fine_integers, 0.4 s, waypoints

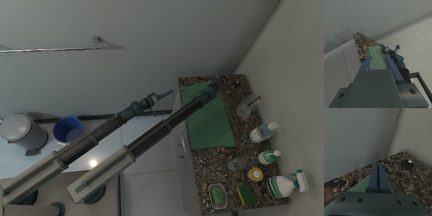R 685 -1020 911, 73 -55 -41, -59 -81 3, 3. L 559 -643 968, 46 -87 -17, -22 -30 93, 43. Camera -75 -443 2075, 43 -12 -90, -12 -99 7
68467,-101970,91053,22596,-7144,14462,266,55945,-64322,96758,17806,1279,6084,4289

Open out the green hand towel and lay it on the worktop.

68916,-102172,90638,22802,-7230,14258,2707,55964,-64320,96771,17830,1261,6076,3989
